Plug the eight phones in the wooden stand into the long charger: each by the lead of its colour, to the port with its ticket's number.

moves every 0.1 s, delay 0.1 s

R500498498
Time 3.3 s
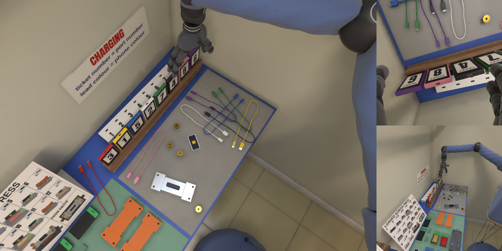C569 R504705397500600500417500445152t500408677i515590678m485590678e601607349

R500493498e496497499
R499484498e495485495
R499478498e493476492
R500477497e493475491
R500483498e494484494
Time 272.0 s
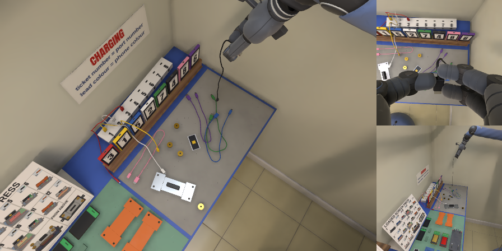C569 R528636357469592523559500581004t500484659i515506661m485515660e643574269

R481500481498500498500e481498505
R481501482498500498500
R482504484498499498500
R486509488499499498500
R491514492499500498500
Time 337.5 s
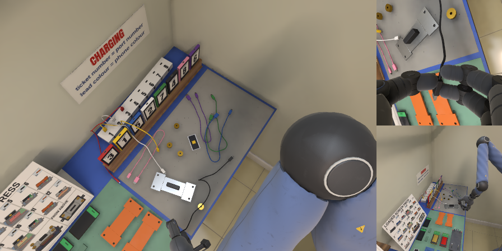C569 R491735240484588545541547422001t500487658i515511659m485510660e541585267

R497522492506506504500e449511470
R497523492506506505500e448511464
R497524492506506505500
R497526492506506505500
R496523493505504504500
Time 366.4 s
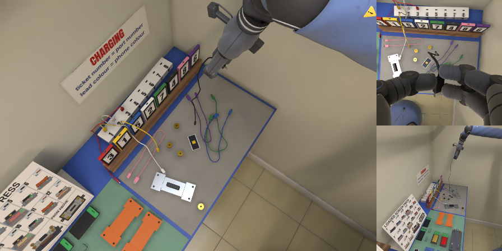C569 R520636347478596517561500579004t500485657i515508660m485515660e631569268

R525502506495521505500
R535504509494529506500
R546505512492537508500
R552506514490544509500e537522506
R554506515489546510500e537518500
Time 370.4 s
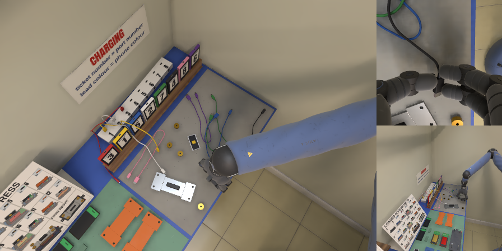C569 R526759291500600500570500428003t500486657i515508660m485515660e621620305

R497512495501501500500
R497508496
R498505497
R499502498
hold
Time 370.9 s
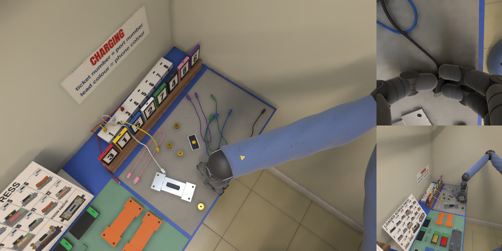C569 R525764290500600500569500428003t500486657i515508660m485515660e617623307

R500499499
hold
hold
hold
hold
R501498499
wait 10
R500498501489500489500e479515507
R499497503479500480500
R496498502483500485500
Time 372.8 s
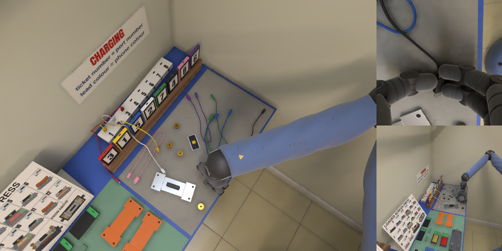C569 R525764290510599490569486429003t500486657i515508660m485515660e609628309

hold
hold
hold
R501498499500500499500
hold
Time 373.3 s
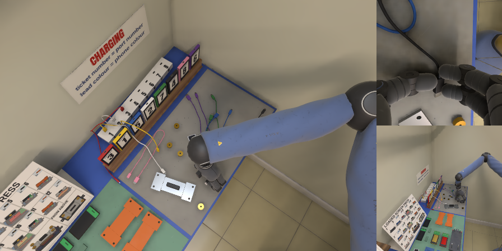C569 R525763290519596480567473431003t500486657i515508660m485515660e606630310

hold
Rt500505498i500494497m500493497
Rt500504498i500496497m500495497
Rt500499500i500504499m500500498
Rt500494502i500510500m500505500
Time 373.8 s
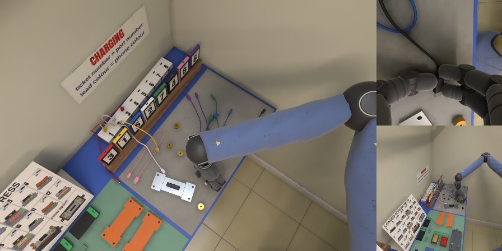C569 R524764290519596480567472431003t500486657i515509660m485515661e605630310

Rt500493502i500511500m500506500
Rt500493502
Rt500497500
hold
R501498499
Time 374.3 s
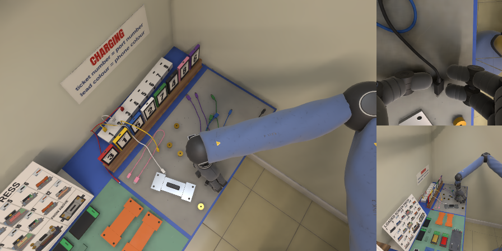C569 R524764290519596480567472431020t500478659i515520660m485520660e605630310

hold
R501497499
R501495499
R501493499
R500489498501500502500
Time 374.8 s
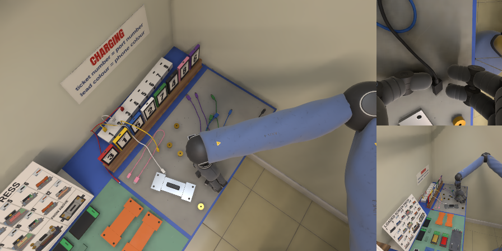C569 R524763290519596480567472431020t500478658i515520660m485521660e606630310

R499484496503499504500
R496479492507498508500
R493476487512496512500
R493478487512496512500
R495484489509497509500
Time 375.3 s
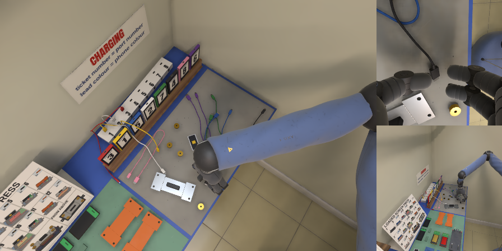C569 R522754287507600493572490431020t500478658i515520660m485521660e615623307

R495491494505498506500
hold
hold
hold
R503501500504496502500
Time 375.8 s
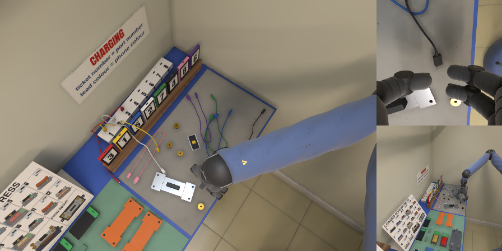C569 R520751285500600500574500433020t500478658i515520660m485521660e617622306

R505505501510490505500e506499499
R509509503517483507500e508497498
R510512505522480508500
R509510504520483507500
R507507502514488505500
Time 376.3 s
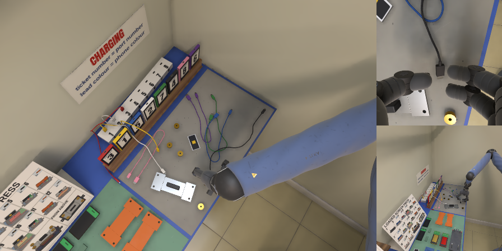C569 R523756288487596524587522456020t500478658i515520660m485521660e620619305

R504503500508493502500
hold
hold
hold
R500501500
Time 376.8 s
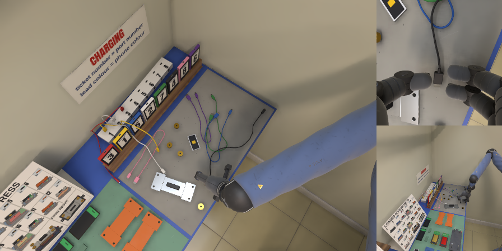C569 R524757289482593532590529466020t500478658i515520660m485521660e619619305

R499504502
R498508503
R498510503
R499509502
R499506501
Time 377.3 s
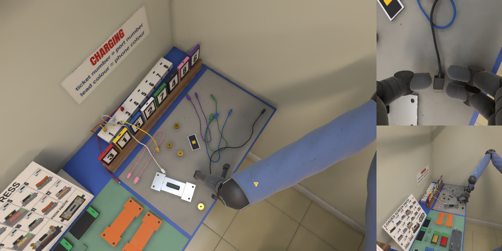C569 R523762290483593532590528466020t500478658i515520660m485521660e617621306

hold
hold
hold
hold
Rt500506500i500496500m500495500
Ri500495500
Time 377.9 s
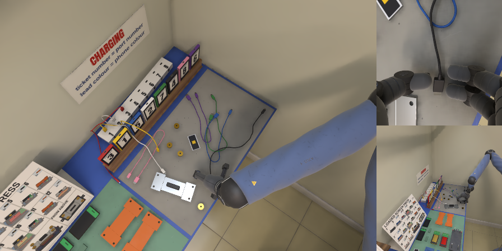C569 R522763290483593532590529466018t500479658i515520660m485520660e616622306

Rt500506500i500495500m500495500
Ri500495500m500495500
Rt500503500i500495500m500495500
Rt500498500i500495500m500500499
Ri500495500
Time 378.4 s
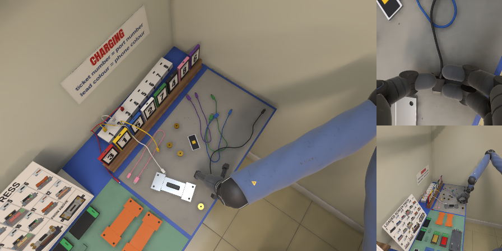C569 R522763290483593532590529466007t500484659i515512660m485515661e617622306

Ri500495500
Rt500503499i500500499m500497499
Rt500505498i500500499m500496499
Rt500505498i500500499m500495499
Rt500505498i500499499
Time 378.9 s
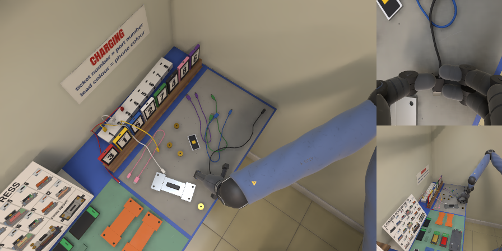C569 R522763291483593532590529466006t500484659i515509659m485515661e617622306

hold
Rm500494497
Ri500499500
R501496499
R501492499
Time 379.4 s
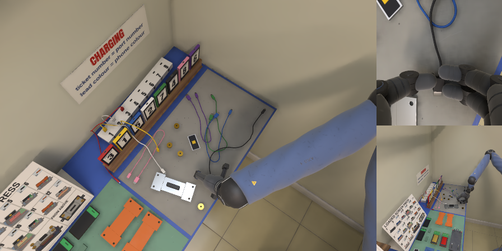C569 R523762291483593532590528466004t500485659i515508659m485516661e617622306

R501490499
R500489499
R500488499
R500488499
R501491499
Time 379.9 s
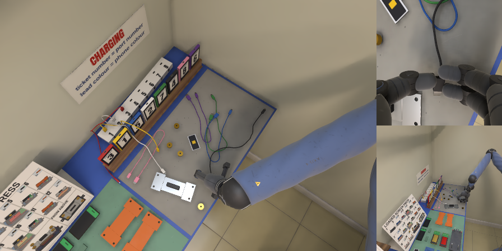C569 R522757290482593532590529466004t500485659i515507659m485516661e619619305

hold
hold
R500499500
R500498500
R501494500499500500500t500505498i500499500m500493497
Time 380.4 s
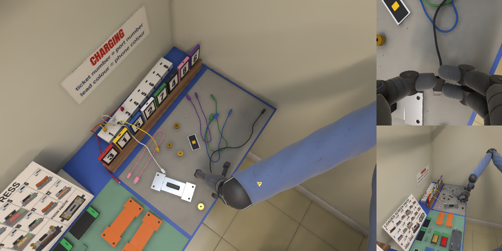C569 R522756291483593532590529466004t500485659i515507659m485516661e619618305

R503487501498500500500t500505497
R505477504497500499500m500492496e520492494
R507469506495499498500t500505497
R509460509493498497500
R510452511492498496500
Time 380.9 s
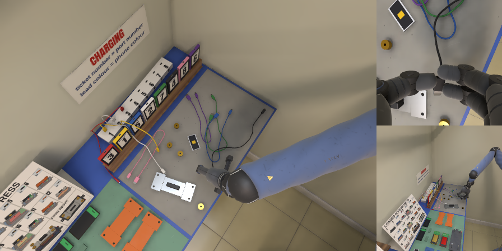C569 R525743294485596525591524466003t500485659i515507659m485516662e631612300

R511448513493497496500
R512447515494496497500e530482482
R514445519495494497500e530482481
R514444521496492498500e527482480
R516443523498490499500e525480478
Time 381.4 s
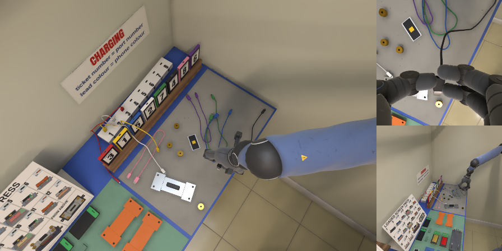C569 R532715303488598514595515472003t500485659i515507658m485516662e648600289

R516444524500488499500e522480478
R516444524500488499500
R515444524500488499500
R515443525502487500500
R515443525503486501500
